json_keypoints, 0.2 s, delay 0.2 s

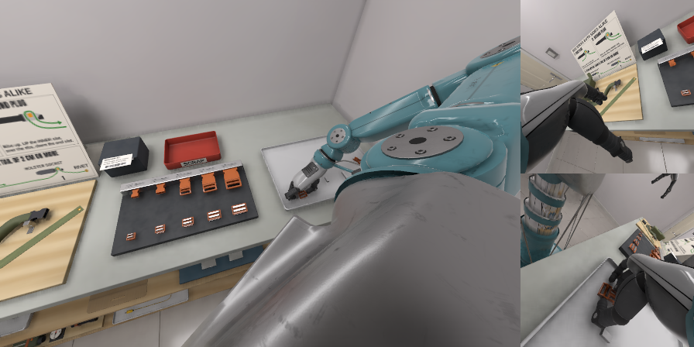R 225 -388 -1, 0 0 -100, 42 91 0, 24, tips 16 19 106, 17 74 107, 6 43 74. L 462 226 227, 0 0 -100, -100 0 0, 96, tips 15 12 123, 21 -106 124, 4 -106 125. Base. Head -49 52. Camera 111 -57 526, 41 -47 -78, -75 -66 0
{"right": {"points": [225.2, -388.0, 119.5, 216.2, -407.8, -0.6, 234.8, -367.7, -0.4], "thumb": [16.3, 19.5, 105.9], "index": [16.6, 74.1, 106.9], "middle": [6.3, 43.3, 73.8]}, "left": {"points": [462.4, 226.4, 346.8, 404.4, 226.4, 226.8, 520.4, 226.4, 226.8], "thumb": [15.2, 12.0, 123.1], "index": [21.2, -105.7, 124.2], "middle": [4.1, -106.2, 125.3]}, "base": [0.0, 0.0, 0.000], "head": [-0.850, 0.899]}

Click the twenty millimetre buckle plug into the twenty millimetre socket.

{"right": {"points": [225.0, -388.2, 118.9, 216.9, -406.0, -1.1, 233.5, -370.1, -1.0], "thumb": [16.8, 22.3, 106.7], "index": [16.6, 69.6, 107.5], "middle": [6.3, 43.3, 73.9]}}
